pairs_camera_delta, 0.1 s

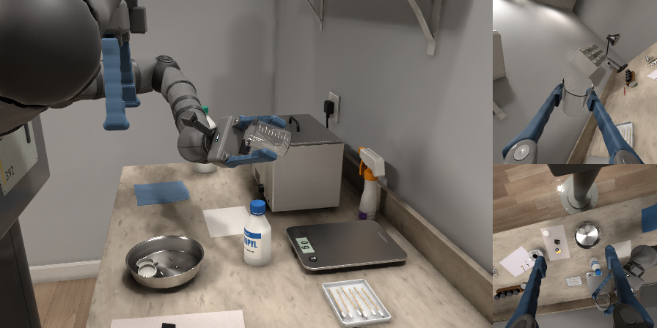R -190 -83 683, 0 93 36, -11 -35 93, 124. L 43 -46 793, 59 -1 -80, -27 94 -21, 46. Camera 511, 0 -93 -36

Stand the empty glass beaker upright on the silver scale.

R: position x=+0 y=+0 z=+0 | L: position x=+20 y=-9 z=+13 rotation rx=-3.5 ry=-4.6 rz=+0.9 grip=-9
